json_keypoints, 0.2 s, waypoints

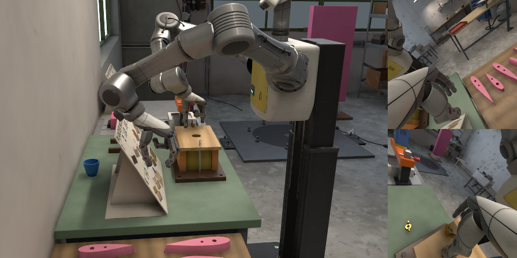R 357 -129 951, -1 -3 -100, -85 -52 3, 50, tips 11 5 134, 16 97 136, 7 47 80, -11 44 71. L 526 411 1003, 0 0 -100, 100 3 0, 36, tips 14 -25 134, 25 -77 136, 7 -77 135, -11 -44 71. Base. Camera 564 1466 1448, -12 -94 -31, -99 12 1
{"right": {"points": [358.4, -125.4, 1071.0, 386.7, -110.8, 950.1, 326.6, -147.4, 952.1], "thumb": [11.2, 5.4, 134.2], "index": [16.0, 96.9, 135.6], "middle": [6.9, 47.1, 80.0], "ring": [-10.8, 43.7, 70.8]}, "left": {"points": [525.7, 410.1, 1122.9, 554.1, 411.4, 1003.0, 497.9, 409.7, 1002.9], "thumb": [14.3, -24.6, 133.9], "index": [25.2, -77.1, 135.8], "middle": [7.0, -77.1, 135.3], "ring": [-10.8, -43.6, 71.4]}, "base": [0.0, 0.0, 0.000]}

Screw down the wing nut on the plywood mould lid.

{"right": {"points": [348.3, -136.7, 1075.1, 377.4, -119.8, 954.7, 317.5, -156.2, 955.5], "thumb": [11.0, 5.5, 134.2], "index": [16.0, 97.2, 135.5], "middle": [6.9, 46.6, 79.8], "ring": [-11.0, 43.9, 70.6]}, "left": {"points": [525.6, 409.8, 1123.0, 554.4, 411.2, 1003.0, 497.4, 409.5, 1002.9], "thumb": [14.2, -23.7, 133.9], "index": [25.2, -76.4, 135.8], "middle": [7.0, -77.2, 135.3], "ring": [-10.8, -43.8, 71.0]}, "base": [0.4, -0.1, 0.000]}
